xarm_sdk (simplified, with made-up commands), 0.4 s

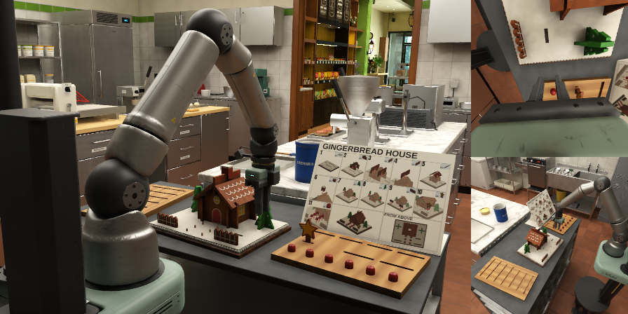R 549 -48 122, 0 0 -100, 99 -11 0, 22. Base. Camera -562 -598 525, 85 49 -20, 50 -87 1
arm.set_servo_cartesian([548.7, -47.6, 122.5, -179.9, 0.0, 83.5])
arm.set_gripper_position(173)
base.move(0.0, 0.0, 0.0)

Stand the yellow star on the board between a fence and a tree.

arm.set_servo_cartesian([602.3, -125.5, 134.9, -180.2, 0.0, 82.6])
base.move(0.1, -0.1, 0.0)
